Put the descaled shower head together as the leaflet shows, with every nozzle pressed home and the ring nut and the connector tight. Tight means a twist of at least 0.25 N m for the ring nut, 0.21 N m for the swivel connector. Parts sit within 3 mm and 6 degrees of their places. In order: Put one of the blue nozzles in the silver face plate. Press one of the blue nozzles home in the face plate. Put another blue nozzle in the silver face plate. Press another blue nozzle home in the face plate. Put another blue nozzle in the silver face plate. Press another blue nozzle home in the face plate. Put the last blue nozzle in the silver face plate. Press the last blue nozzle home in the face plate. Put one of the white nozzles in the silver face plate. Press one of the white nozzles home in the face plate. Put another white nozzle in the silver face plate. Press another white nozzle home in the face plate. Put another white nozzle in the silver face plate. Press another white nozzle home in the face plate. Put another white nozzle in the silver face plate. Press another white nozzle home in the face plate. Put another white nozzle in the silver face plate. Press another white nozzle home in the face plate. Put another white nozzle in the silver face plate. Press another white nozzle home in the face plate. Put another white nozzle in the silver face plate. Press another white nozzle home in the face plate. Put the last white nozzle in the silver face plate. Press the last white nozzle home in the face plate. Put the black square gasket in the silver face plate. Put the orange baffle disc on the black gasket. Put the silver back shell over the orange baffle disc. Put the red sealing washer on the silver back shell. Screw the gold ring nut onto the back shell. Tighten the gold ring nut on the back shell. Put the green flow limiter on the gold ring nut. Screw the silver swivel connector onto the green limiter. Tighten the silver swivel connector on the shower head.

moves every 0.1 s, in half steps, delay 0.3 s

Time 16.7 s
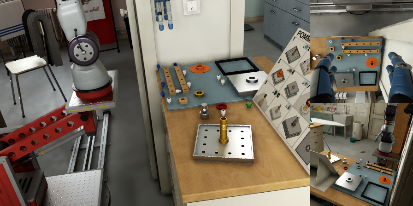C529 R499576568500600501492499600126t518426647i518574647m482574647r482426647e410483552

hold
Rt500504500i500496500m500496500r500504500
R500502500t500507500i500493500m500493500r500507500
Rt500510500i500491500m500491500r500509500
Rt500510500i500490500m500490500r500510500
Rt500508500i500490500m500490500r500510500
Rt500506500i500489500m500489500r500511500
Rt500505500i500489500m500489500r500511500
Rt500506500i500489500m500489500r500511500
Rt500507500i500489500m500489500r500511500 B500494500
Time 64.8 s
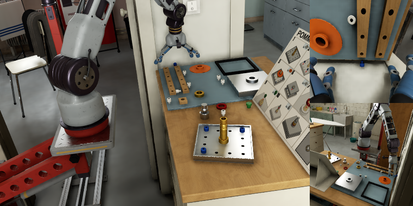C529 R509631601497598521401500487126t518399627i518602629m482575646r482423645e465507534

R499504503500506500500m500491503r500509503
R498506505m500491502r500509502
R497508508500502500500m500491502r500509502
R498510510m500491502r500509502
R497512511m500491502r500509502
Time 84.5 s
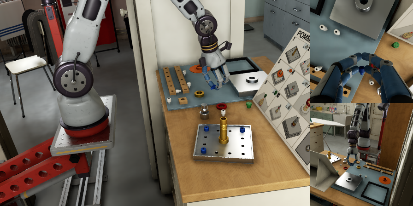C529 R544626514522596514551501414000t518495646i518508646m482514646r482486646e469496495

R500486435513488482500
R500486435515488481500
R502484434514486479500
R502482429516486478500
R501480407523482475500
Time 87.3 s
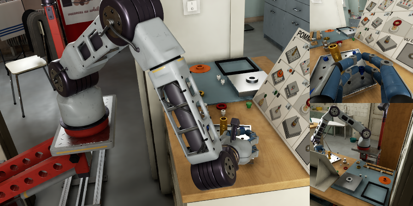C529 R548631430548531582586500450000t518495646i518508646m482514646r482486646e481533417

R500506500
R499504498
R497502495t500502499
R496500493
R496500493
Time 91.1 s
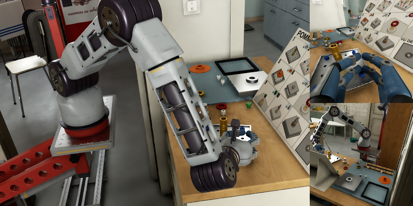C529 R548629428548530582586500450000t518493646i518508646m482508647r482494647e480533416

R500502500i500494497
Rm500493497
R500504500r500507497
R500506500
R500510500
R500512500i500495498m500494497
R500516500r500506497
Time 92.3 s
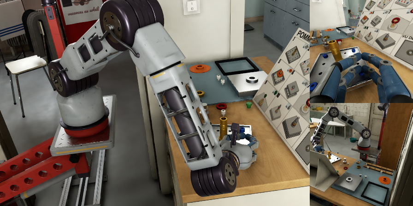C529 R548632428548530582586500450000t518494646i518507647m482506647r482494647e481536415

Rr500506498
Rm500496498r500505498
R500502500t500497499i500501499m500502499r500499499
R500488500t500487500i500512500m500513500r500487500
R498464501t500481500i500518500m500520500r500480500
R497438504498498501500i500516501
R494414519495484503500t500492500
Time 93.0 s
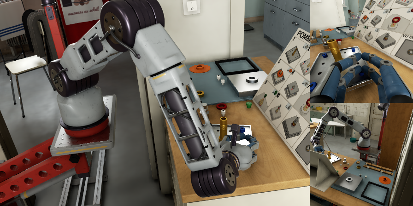C529 R548633428548530582586500450000t518492646i518508646m482508646r482493646e481536415

R488404542489468506500
R479424576483454507500m500501500
R469456602479446507500
R463482616475438504500
R460496618472432503500m500499500r500501500
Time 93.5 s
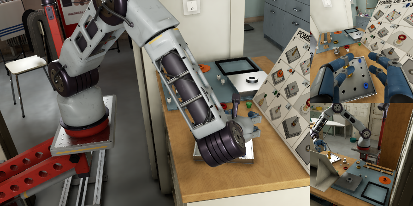C529 R545613434534537587593500464034t518475647i518525647m482526646r482474647e478523424

R462504617472428499500
R462506614472428494500
R461504611473428491500
R460504609474428489500
R459504607477428485500
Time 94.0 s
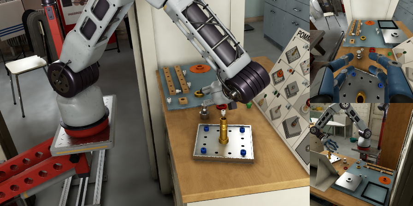C529 R533611465482558579597499523035t518475647i518525647m482526646r482474647e482512446

R457504608476428481500
R455504609480430479500
R453506610484430477500
R451506613489430474500
R449506619492432472500
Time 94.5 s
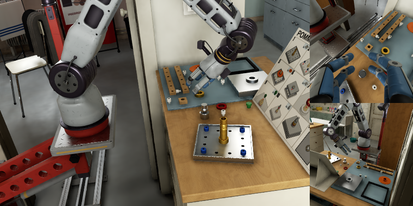C529 R521613493451578539562500578035t518475647i518525647m482525646r482475647e481503474

R449514619494438476500
R451524613498448479500
R462544592501464484500
R473558566503480492500
R487562536501492497500
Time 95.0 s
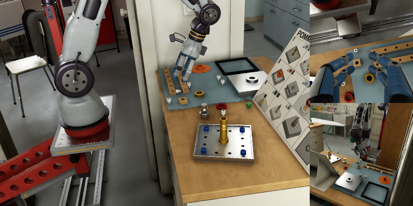C529 R507616523459591502506500600035t518475647i518525647m482525646r482475647e468496497

R494550514
R499530503
hold
hold
R500500500
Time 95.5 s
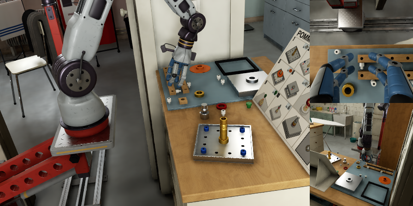C529 R502630536464593496492501600035t518475647i518525647m482525646r482475647e470499509

hold
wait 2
R498520501t500503500i500496500m500497500r500504500
R496536500500502500500t500505500i500495500m500496500r500505500
R496536500m500496500
R498522501t500504499i500494498m500494499r500506498
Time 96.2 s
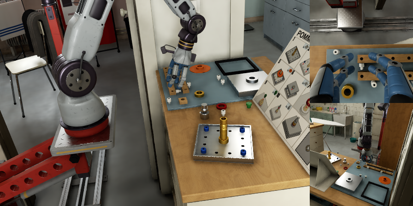C529 R502631536464593497492500600035t518475647i518525647m482525646r482475647e471500509

R501514502t500501500i500499500m500499500r500501500
R500508500
Rm500501501r500498501
hold
hold
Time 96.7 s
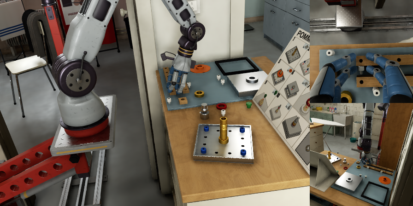C529 R502638536464593497493500600023t518480646i518519646m482520646r482481646e475503511

Rt500503500i500496500m500497500r500503500
R500502500t500505500i500494500m500495500r500505500
Rm500495500r500505500
Rt500505500i500494500m500495500r500505500
Rt500505500i500494500m500495500r500505500
Rt500505500i500494500m500495500r500505500
Rt500505500i500494500m500499500r500501500
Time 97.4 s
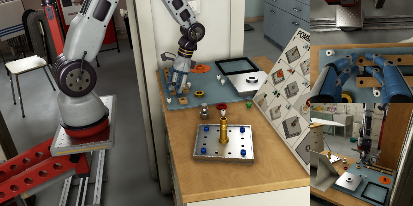C529 R502638536464593497493500600015t518484646i518515647m482517647r482484647e475503512

Rt500505500i500494499
Rt500505500m500500499
Rt500501500i500498499m500497499r500503499
Rt500503498i500493497m500492497r500508497
Rt500502498i500495498m500493498r500507498
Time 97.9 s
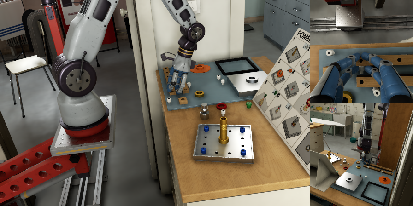C529 R502638536465593497493500600000t518492647i518507647m482515647r482486647e475503511

Ri500495498
R500502500
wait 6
R505478506501512502500
R512458514500526500500
R528456528500548500500
R540468542500566500500
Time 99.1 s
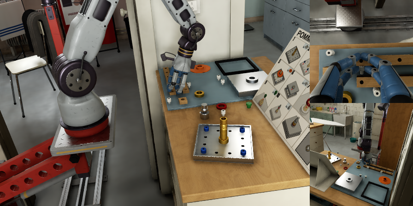C529 R502638536465593497493500600000t518492646i518505646m482514646r482487647e475503512

R547482548500578500500
R547492548500580500500
R549500547502582499500
R546500546502582499500
R550502544500582500500
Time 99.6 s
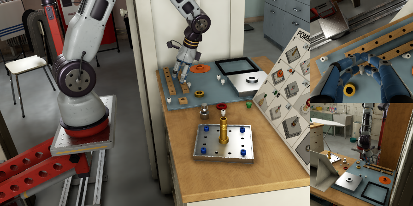C529 R510629545467593514540500592000t518492646i518505646m482515647r482487647e473501508

R553508545499580498500
R550514544501574497500
R546522541501562497500
R534532530500540500500
R518536518500518500500
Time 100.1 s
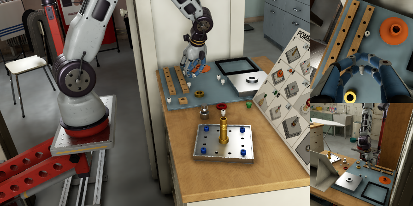C529 R524629557485593532592501540000t518492646i518505646m482515647r482487647e475502509

R507526505501506497500
R503514501
R500506500
R500506500
hold
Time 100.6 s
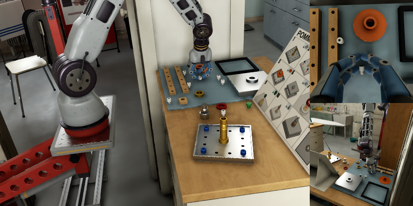C529 R532637564497593536600500508000t518492646i518505646m482515647r482487647e479506513

hold
Rt500501499i500498498m500495498r500505498
Rt500495500i500505500m500499499r500500499
Rt500490501i500512501m500504500r500494500
Rt500488501i500514501m500506500r500493500
Rm500506500r500493500
Ri500506500m500505501r500494501
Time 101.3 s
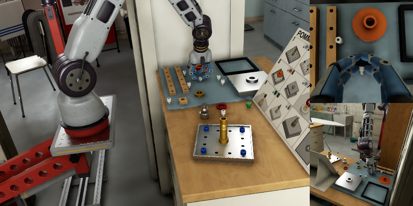C529 R532638564497593536600500508000t518491646i518506646m482515646r482487647e480507514

Rt500499500m500504501r500495501
hold
hold
hold
hold
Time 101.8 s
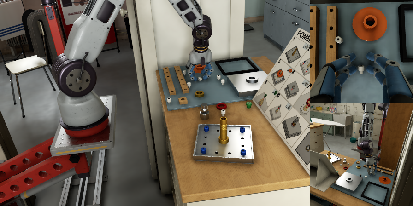C529 R532638564497593536600500508025t518479647i518520647m482521646r482479646e480507514

hold
R499502503491500500500
R499504507475500500500
R499506512462500497500
R500508513458500497500
R501506511467500497500
R502504504483500498500r500501500
R500502500495500498500
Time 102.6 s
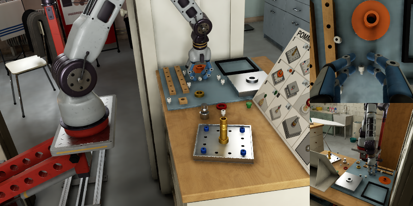C529 R531638565498598521600501508025t518479647i518521647m482521647r482478647e478508518

Rr500502500
Rm500500501
Rt500504500i500496500m500497500r500504500
Rt500506500i500495500m500495500r500506500
Rt500506500i500495500m500494500r500506500
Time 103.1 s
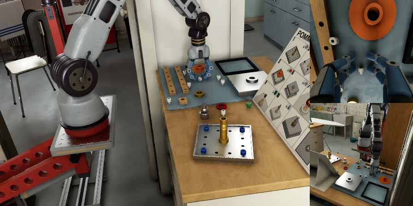C529 R531639566499600505600500508025t518479647i518521647m482522647r482478647e478510524

R500502500t500506500i500495500m500494500r500506500
Rt500506500i500495500m500494500r500506500
Rt500506500i500495500m500494500r500506500
Rt500506500i500495500m500499500r500501500
Rt500506500i500495500m500499499
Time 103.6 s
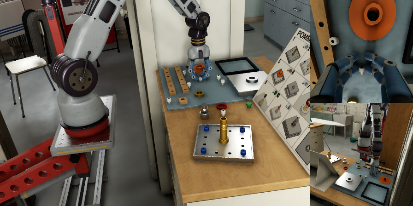C529 R532639566500600505600500508011t518487647i518514647m482516647r482485647e478510524

Ri500494500
Rt500501499i500499499m500497499r500503499
Rt500504497i500494497m500491497r500508497
Rt500504498i500495498m500492498
Ri500495498
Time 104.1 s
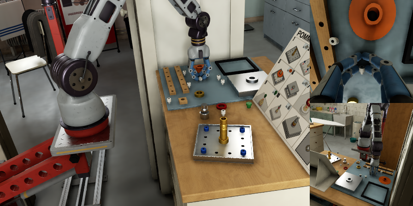C529 R532639566499600505600500508000t518495647i518508647m482516647r482486647e478510524

Rt500503499i500496498r500507498
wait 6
R499480485
R498458461
R498450422509500500500
R498460393517500502500
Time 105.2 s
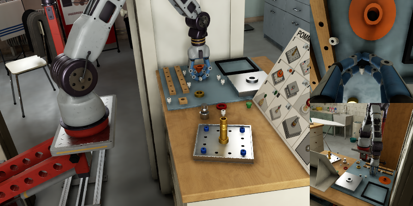C529 R532639566500600505600500508000t518495646i518508646m482515647r482487647e478510524

R495466374524500503500
R495470369529500503500
R495470365533500503500t500502498
R494472368536500504500
R494474368539500505500t500502499
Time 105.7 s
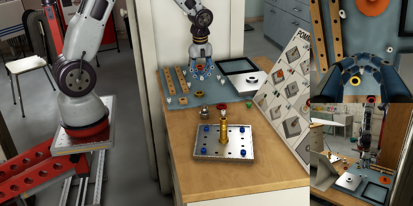C529 R531629544498599516600500508000t518495646i518508646m482515647r482487647e472499506

R496474367540500504500
R496474367542500503500
R496476367542498503500
R496478367543498505500
R496478367541500506500
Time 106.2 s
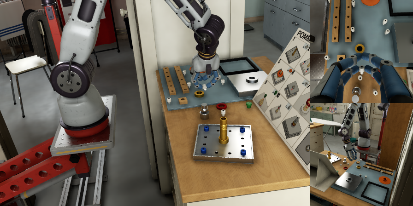C529 R530620509496587549600500507000t518495646i518508646m482515647r482487647e469495481

R496478367540500504500
R497478369539498505500
R497480369537498506500
R495486369534498505500
R494508372531498504500
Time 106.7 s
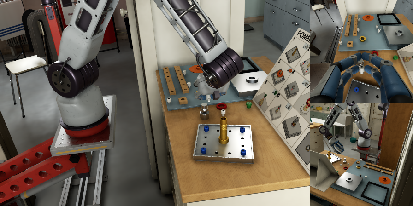C529 R529613474495562578600499507000t518495646i518508646m482515647r482487647e476504454

R496538385527498504500i500497499
R499570420520500503500
R499588460510500502500
R501582488
R502562499501498502500
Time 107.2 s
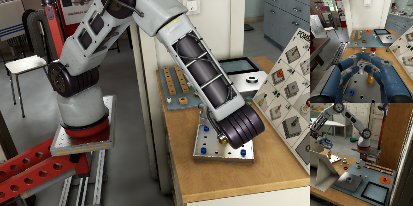C529 R528612440493535593600500508000t518495646i518508646m482515647r482487647e482524427

R501534502
hold
hold
hold
hold
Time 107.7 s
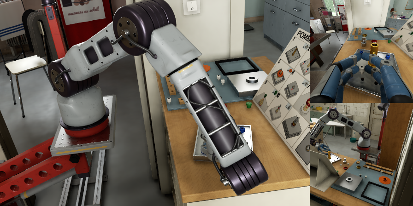C529 R528629435492530595600500508000t518495646i518508646m482515647r482487647e487540418

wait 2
R501510493
R502518487
R503520492
R501514497
R500510500
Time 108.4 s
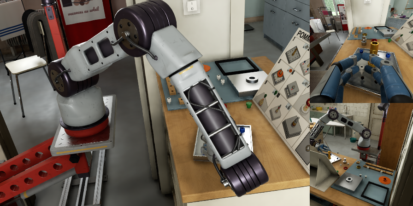C529 R528631434492531595600500508000t518495646i518508646m482515647r482487647e488540418

R499506498
R501504497
R500502496
R501500493
R500500491
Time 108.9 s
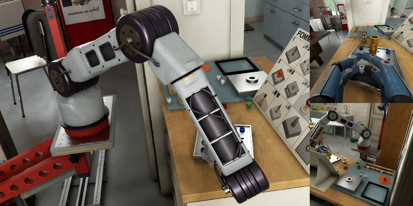C529 R528634433492531595600500508000t518495646i518508646m482515647r482487647e488543416

R501502493
R500502496
R499504498
R500506500
hold
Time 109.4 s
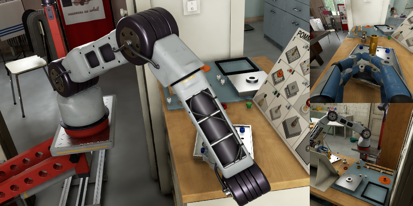C529 R529634431492531595600500508000t518495646i518508646m482515647r482487647e488544416

hold
hold
R499502503t500501499i500498499m500494498r500505498
R500502504t500495500i500503500m500498499r500501499
Rt500489500i500509500m500502499r500496499
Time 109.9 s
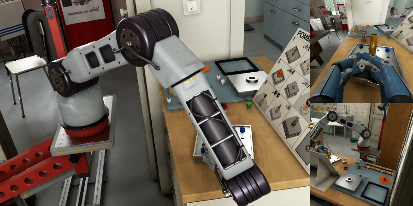C529 R529634431492531595600500508000t518495646i518508646m482514647r482487647e488545415

Rt500488501i500510501m500504500r500495500
R500494500m500504500r500495500
R499484498i500504500r500496500
R501474502499500498500t500499500r500498500
R502472504
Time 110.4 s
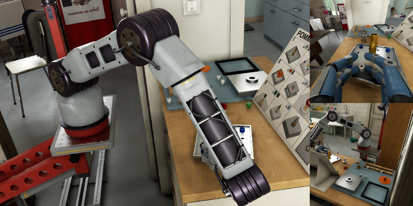C529 R529635432492531595600500508017t518484647i518516647m482517647r482484646e489545416

R502480504
hold
hold
hold
R501502502t500504500i500497500m500496500r500503500
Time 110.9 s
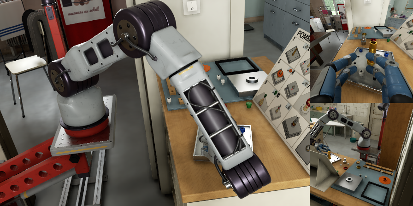C529 R529629432492531595600500508021t518482647i518519646m482519647r482481647e487541417

R500502504t500505500i500496500m500494500r500505500
Rt500505500i500496500r500505500
R500500504t500505500i500495500m500494500r500505500
Rt500505500i500495500m500494500r500505500
Rt500505500i500495500m500494500r500505500
R500502500t500505500i500495500m500494500r500505500
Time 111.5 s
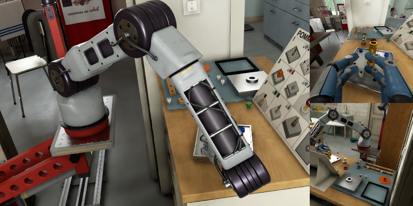C529 R529629433492531595600500508013t518486647i518515646m482514647r482485647e487541417

Rt500505500i500495500m500495499r500505500
R500506500i500495500r500505500
R499510498t500502499i500498499m500496499r500503499
R499514498t500507497i500491496m500489496r500509496
R500514496t500505498i500494497m500492497r500506497
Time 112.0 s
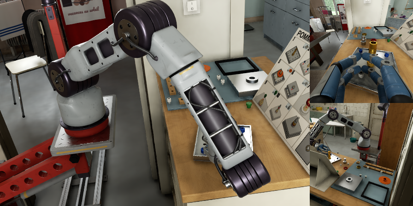C529 R529630433492531595600500508000t518494647i518509647m482506647r482492647e488541418

R500518496m500493497
R501522497
hold
hold
R499502498t500503498i500495498m500495497r500505498
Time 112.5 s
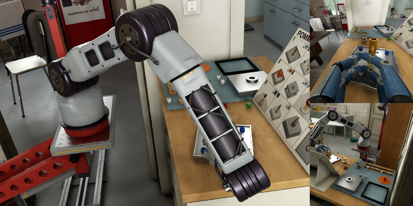C529 R529633432492531595600500508000t518495647i518508647m482505647r482493647e488543416

R499490498t500497499i500501499m500501499r500499499
R500468500t500487500i500511500m500512500r500489500
R500442500498500501500t500481500i500517500m500519500r500483500
R500414504488500499500t500484500i500516500m500518500r500484500
R501398515477500499500i500509500m500511500r500490500
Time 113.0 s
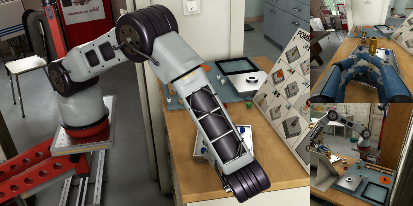C529 R529632432492531595600500508000t518494647i518508646m482506647r482492646e488543417

R499402546470500498500m500504500r500496500
R500424579464500496500
R500464604460500496500
R500502617456500498500
R500524622455500496500
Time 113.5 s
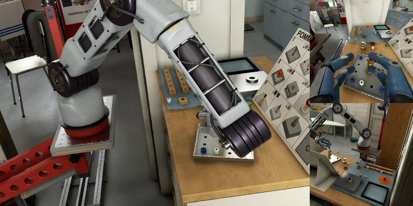C529 R529611437493545589600500508034t518475646i518525646m482525647r482475646e480521428

R500530622455498496500
R499532620455500496500
R501534619457500495500
R501534619461500495500
R501540614467500497500
